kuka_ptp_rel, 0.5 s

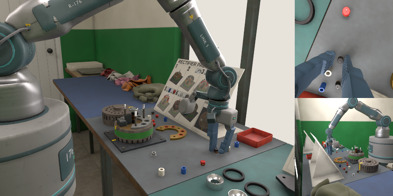R joints -6 56 89 0 35 -29, 636 67 16, 0 0 -100, -57 82 0, 23. Torso joints 255. Camera 328 -632 399, 10 96 -27, 99 -11 0

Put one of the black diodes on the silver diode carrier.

PTP_REL {A1 0.09, A2 0.25, A3 -0.10, A4 0.00, A5 -0.16, A6 -0.09}
